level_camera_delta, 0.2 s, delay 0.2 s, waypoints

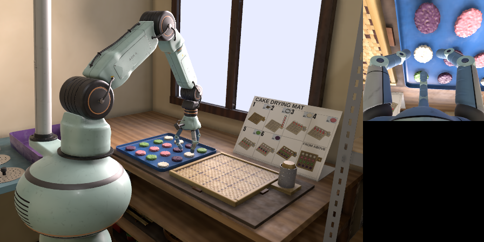R 47 488 1338, -1 100 0, -32 0 95, 59, tips 0 -38 147, 33 19 147, -32 19 146. Base. Camera 1349, 1 26 96, 100 -2 0

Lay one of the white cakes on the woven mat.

R500522500500499500501t500499499i500500499m501499500 B499500500
